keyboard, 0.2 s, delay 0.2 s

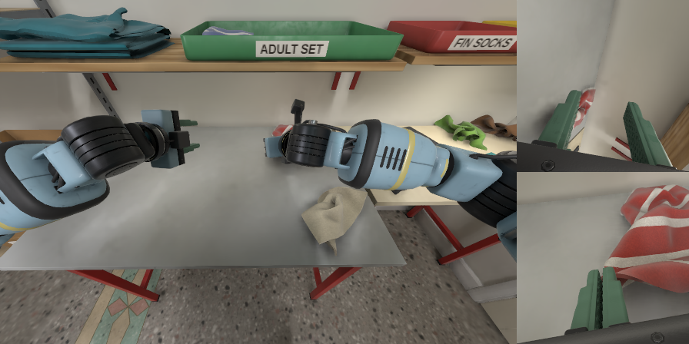R 57 314 423, -17 57 80, 98 -1 21, 3. L -168 249 375, 23 46 86, 0 -88 47, 45. Base. Head 0 46. Camera 1191, 0 72 70, 100 0 0

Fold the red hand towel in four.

R> z3 B -3 24 0.0
